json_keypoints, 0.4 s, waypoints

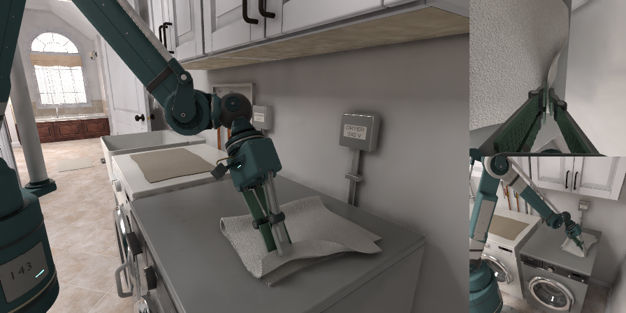R 852 -8 896, 40 -41 -82, 58 -59 57, 3. Camera 872 -458 1200, -23 94 -26, 97 24 -1
{"arm": {"points": [803.8, 40.6, 994.8, 844.9, -1.3, 889.5, 858.4, -14.9, 902.7]}}

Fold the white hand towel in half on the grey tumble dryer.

{"arm": {"points": [802.4, 42.4, 997.0, 844.1, -0.1, 892.3, 856.6, -12.8, 904.7]}}
